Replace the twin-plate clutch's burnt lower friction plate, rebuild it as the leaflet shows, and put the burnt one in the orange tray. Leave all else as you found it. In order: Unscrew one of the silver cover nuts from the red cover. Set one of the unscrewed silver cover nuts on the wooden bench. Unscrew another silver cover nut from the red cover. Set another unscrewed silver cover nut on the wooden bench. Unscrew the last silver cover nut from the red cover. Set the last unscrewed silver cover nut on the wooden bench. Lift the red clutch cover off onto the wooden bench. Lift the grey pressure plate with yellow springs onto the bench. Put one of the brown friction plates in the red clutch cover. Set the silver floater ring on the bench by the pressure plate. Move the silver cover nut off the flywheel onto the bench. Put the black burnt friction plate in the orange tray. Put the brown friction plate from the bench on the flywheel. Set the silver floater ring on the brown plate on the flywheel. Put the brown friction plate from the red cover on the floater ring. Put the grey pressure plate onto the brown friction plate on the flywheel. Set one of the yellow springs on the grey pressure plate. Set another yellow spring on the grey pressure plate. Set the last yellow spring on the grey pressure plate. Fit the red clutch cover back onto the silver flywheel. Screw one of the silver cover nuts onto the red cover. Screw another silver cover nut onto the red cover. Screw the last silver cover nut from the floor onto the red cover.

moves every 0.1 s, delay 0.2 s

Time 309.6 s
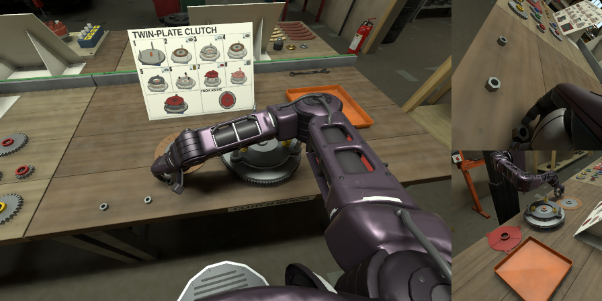C551 R455618317500600500405500531012t513522604i513557605m506537562r492534556l482533550e542562322 E487552

hold
Ri500496499
Rt500506498i501492497m500500498r500500498l500500498
Rt501508497i502491497m500500497l501500498
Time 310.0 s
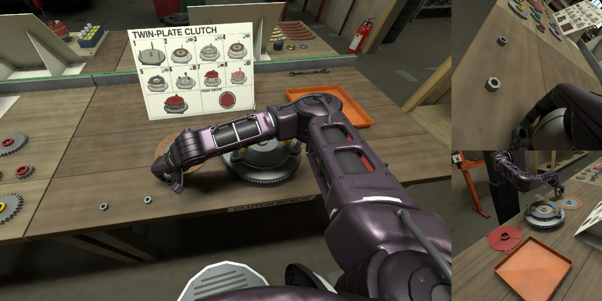C551 R455618317500600500405500531007t513525605i513552606m506537562r492534556l482533550e542562322 E487552

Rt501510497i502491497r500500497
Ri501492498m500500497l501500498
Rr500500498
Rm500500497r500500498l500500498
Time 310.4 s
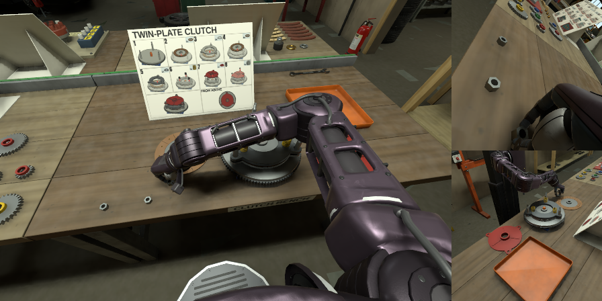C551 R455618317500600500405500531006t513526604i514551605m506537559r492534553l483533548e543562322 E487552

hold
Ri502491497m500500497r500500498l500500498
R499499499
R499494499m500500498r500500498l500501498
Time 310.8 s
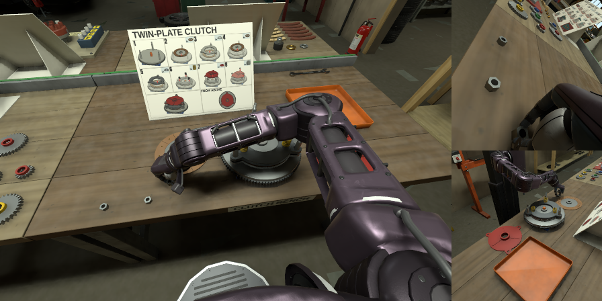C551 R455618317500600500405500531006t513526604i513551605m506537556r492534551l482533546e543562322 E487552

R500486500500501500500
R502472503500505500500m500501498r499501498
R505461505500510500500
R509456509500512500500
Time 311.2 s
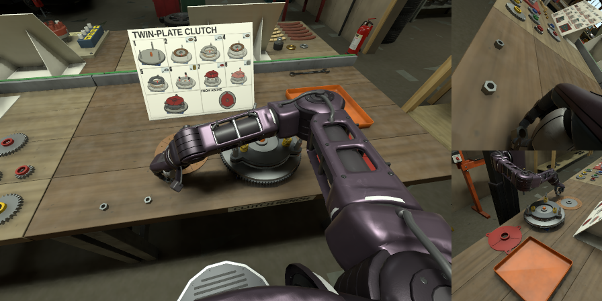C551 R455612317500600500406500533006t513526604i514551605m506537553r492534549l482534544e543559322 E487552

R513460511500512500500e512472500
R515470513500514500500
R515480512500517500500
R519483514500519500500t502509498r500501499l500501499
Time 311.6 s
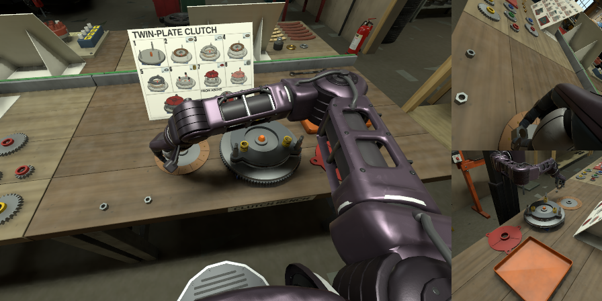C551 R460596322499600500413500550006t513526604i514551605m506538552r491535548l482534544e548548322 E487552

R523482517500520499500
R527482519500520499500e518478494
R526483520500519500500e518469492
R526483519500519500500e516466490
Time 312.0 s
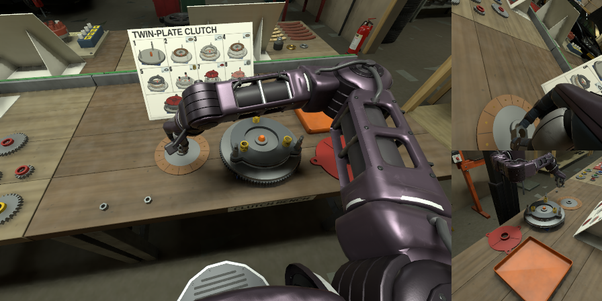C551 R470589329499600500431500572006t513526604i514551605m506538552r491535547l482535543e554543320 E487552

R526484517500519499500e514467489
R526487514500519499500e513469488
R526490513500519500500e511473488
R526494511501519500500e510478489
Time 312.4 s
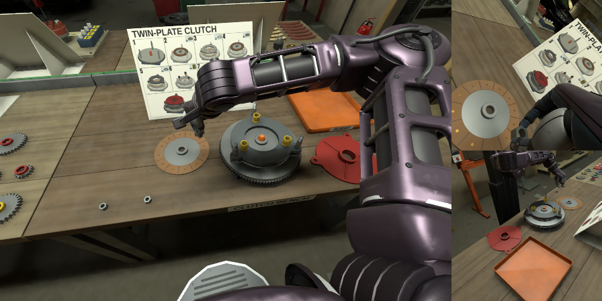C551 R481582336499600499453500588006t513526604i514551605m506538552r491535547l482535543e560529316 E487552

R526497510501519499500e509482490
R527499509500519499500e508485491
R527499509500519499500e508485491
R527498508500519500500e506485491
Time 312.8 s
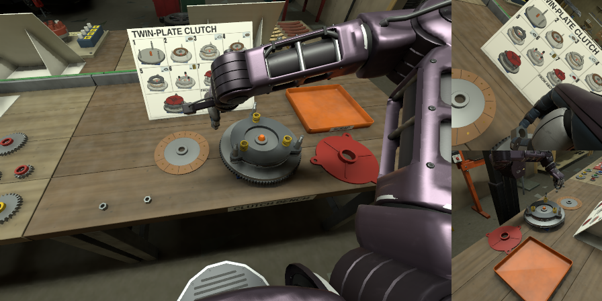C551 R491581341499600500475500597006t513526604i514551605m506538552r491535547l482535543e563523313 E487552

R527499508500519500500e505486490
R525499508500519499500e503486491
R523500506500519499500e499487493
R520502506500519499500e497488495
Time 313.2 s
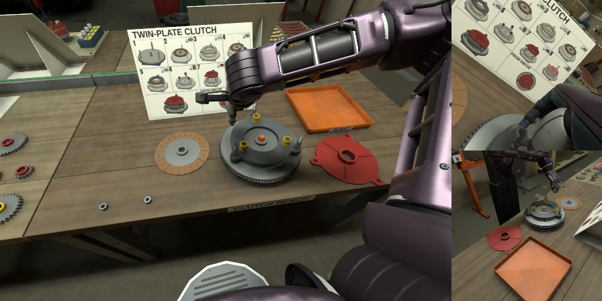C551 R503581344499600500502500600006t513526604i514551605m506538552r491535547l482535543e566517309 E487552

R519507506500518500500e498495498
R517520505500515500500e499507504
R515531504501511499500e500515509
R509530502500506499500e498515509
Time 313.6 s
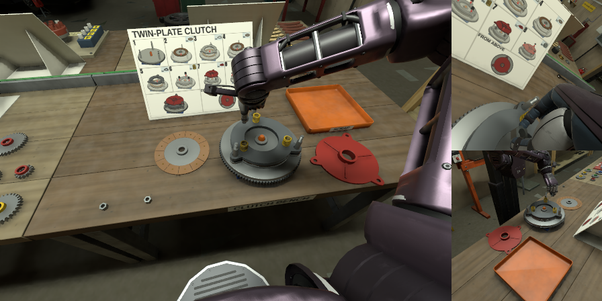C551 R511583347499600500528500596006t513526604i514551605m506538552r491535547l482535543e566513307 E487552

R503520500
R500513498
R499511498
R499507498
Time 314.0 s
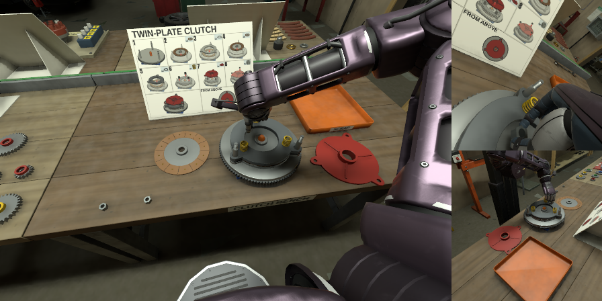C551 R515594348499600500535500594006t513526604i514551605m506538552r491535547l482535543e565519310 E487552

hold
hold
R499503499
R499507500
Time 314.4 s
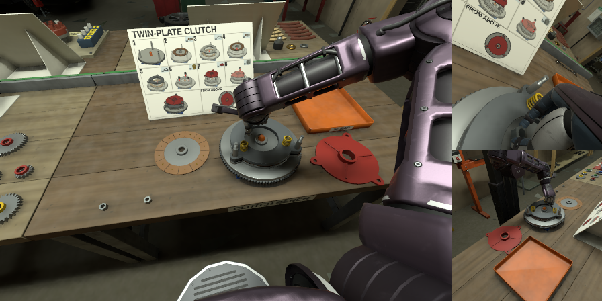C551 R515596348499600500535500594006t513526604i514551605m506538552r491535547l482535543e565520311 E487552

R500509500
R500508500
R500506500
R500505500
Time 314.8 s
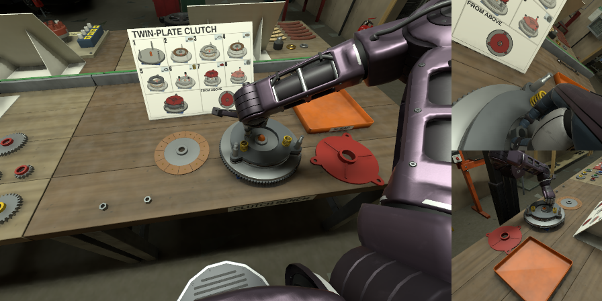C551 R515599348499600500535500594006t513526604i514551605m506538552r491535547l482535543e565522311 E487552

R500504499
R499503499
hold
R499500499
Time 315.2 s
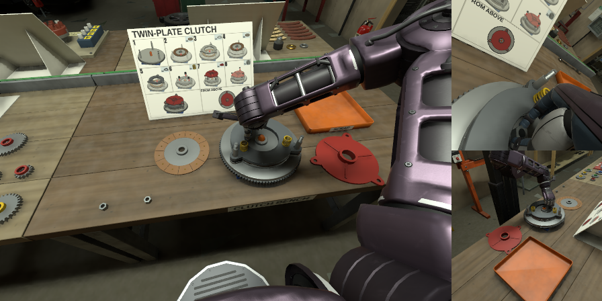C551 R515602348499600500535500594006t513526604i514551605m506538552r491535547l482535543e564523312 E487552

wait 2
Rt500505499i500496499
Rt499500500i500499500
Rt500498500i500502500
Rt500496500i500504500
hold
Ri500503500m500500501r500500501l500500501
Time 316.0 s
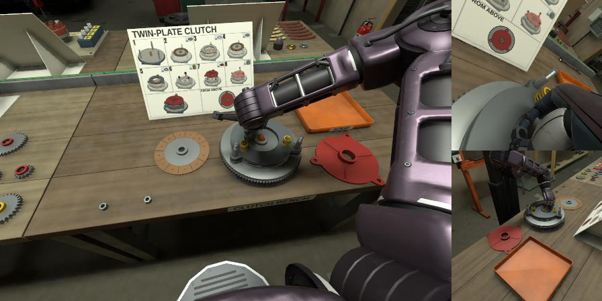C551 R515602348499600500535500594009t513524605i514553606m506538552r491535547l482535543e564524312 E487552

Ri500502500m500499505r500500503l500499503
Rm500498506r500499503
Ri499501500m500499506r500499506l501498504
Rm500500505r500499504l500500503
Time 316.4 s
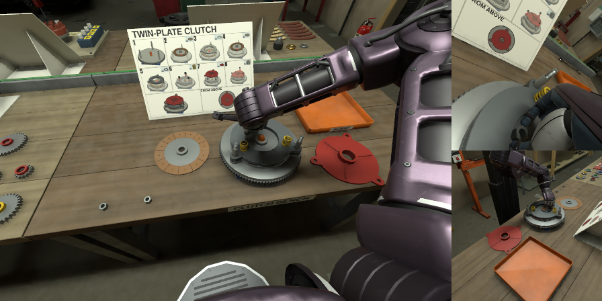C551 R515602348499600500535500594013t513522605i514556606m506537557r492535550l482534545e564524312 E487552

Rr500500504
Rl500500501
Rm499500501l501499502
hold
R499495499l500500501
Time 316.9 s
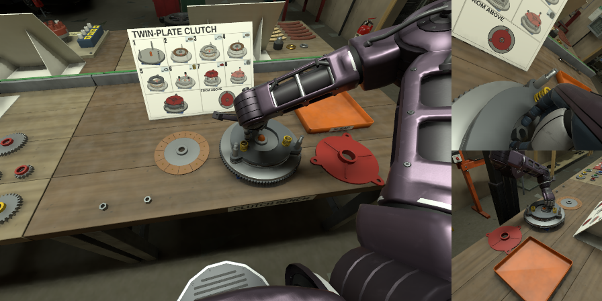C551 R515602348499600500535500594013t513521605i513557606m505536562r492534555l482533549e564524312 E487552

R500489499
R500487499
R499485499e502490495
R499475499500495500500e507484490
R498465498500490500500e513482484
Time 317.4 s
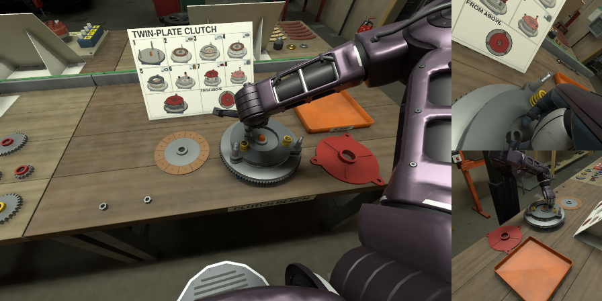C551 R515599348499600500535500594013t513521605i513557606m505536562r492534555l482533550e565522311 E487552

R497466498500487500500e515486484
R495474498500485499500e513491488
R494485500500483499500e511496492
R494494500499482499500
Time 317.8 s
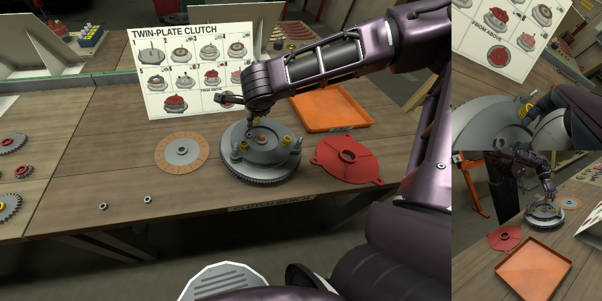C551 R515587348499600500524500597013t513521605i513557606m505536562r492534555l482533550e569515306 E487552

R495498499499481499500e513509496
R495499499499481499500e515515498
R495499498499481499500e515517499
R495499498499481499500e513516499
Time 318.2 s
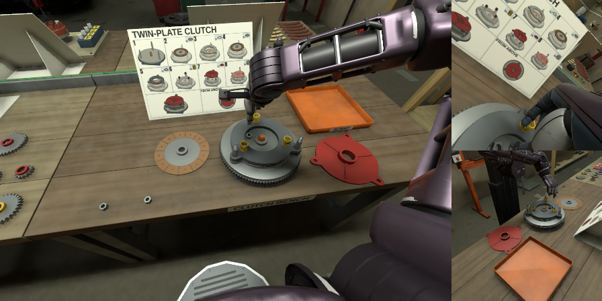C551 R513583348501600499495501600013t513521605i513557606m505536562r492534555l482533550e575518303 E487552

R494500498499481499500e510511498
R494500499499482499500
R494500499499481499500
R494500498499481499500
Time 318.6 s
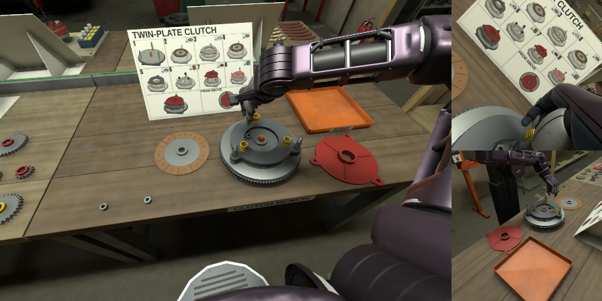C551 R511583347503600498469503595013t513521605i513557606m505536562r492534555l482533550e579522303 E487552

R494500498499482499500
R493500498499481499500
R493499499498481499500
R494499498498481499500
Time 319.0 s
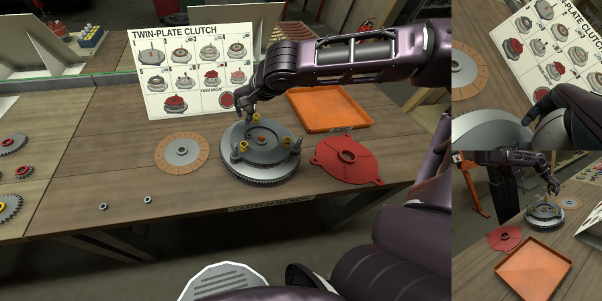C551 R509583347505600498448505585013t513521605i513557606m505536562r492534555l482533550e580523303 E487552

R494499498499482499500
R494499498499482499500
R494499498499481499500
R494500498499481498500e496502503
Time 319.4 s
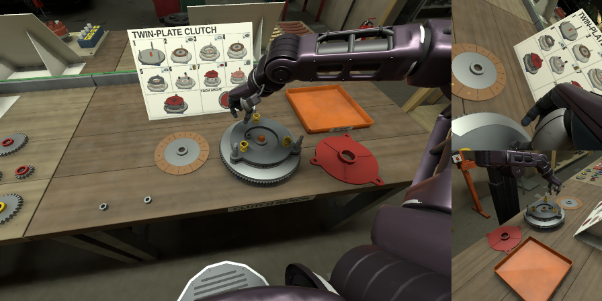C551 R506583347508600497425508566013t513521605i513557606m505536562r492534555l482533550e579525304 E487552

R494500498499481498500e495502504
R494500498499481499500e495505505
R494500498499481499500
R494500499499481499500
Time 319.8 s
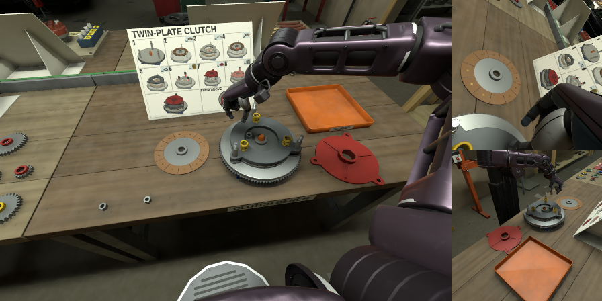C551 R504583346510599498410510543013t513521605i513557606m505536562r492534555l482533550e577526306 E487552

R494500499499481499500
R494500498499481499500
R495500498499482499500
R494500498499482499500
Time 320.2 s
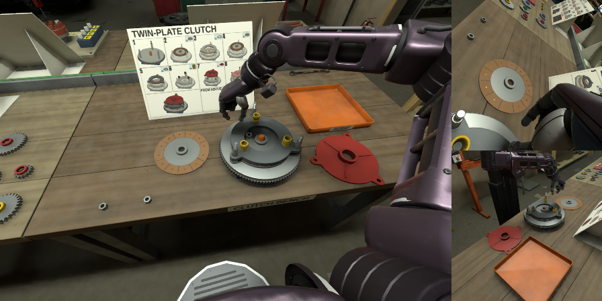C551 R502583346512599499402512517013t513521605i513557606m505536562r492534555l482533550e574529309 E487552

R494500498499481498500
R495500498499482498500e488501507
R496499498499489499500
R498499499500496500500
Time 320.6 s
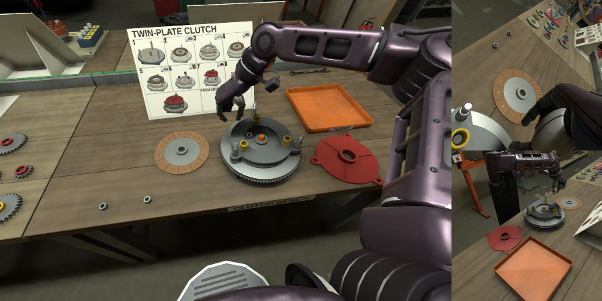C551 R500583346514599501401514490013t513521605i513557606m505536562r492534555l482533550e570531312 E487552

hold
hold
hold
Rt498492500i501498500m500499501
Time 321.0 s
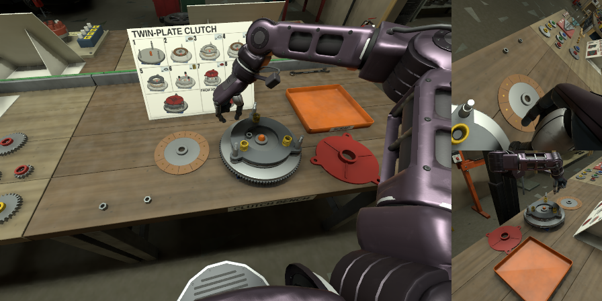C551 R500583346514599502402514484013t513521605i513557606m505536562r492534555l482533550e569531312 E487552

Rt498490501i502496499m500500502
Rt498490500
Rt498490500i501496499m500500502
Rt498490500i501496499
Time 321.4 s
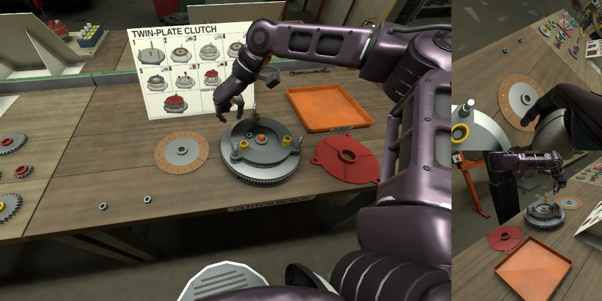C551 R500583346514599502402514484020t511513605i515554605m505536563r492534555l482533550e569531312 E487552

Rt498490499i501496499
Rt498490499i501496499m500500501
Rt498490499i501496499m500500501
Rt499493499i501496499m500500501
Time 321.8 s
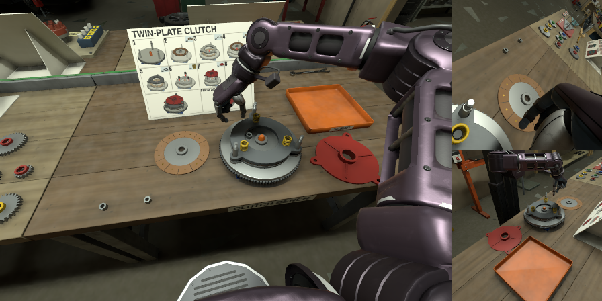C551 R500583346514599502402514484029t509501605i516549604m505536565r492534555l482533550e569531312 E487552

Rt499492498i501496499m500500501
Rt499490497i501496499
Rt499492497i500496498m500499501
Rt499493497i500496498
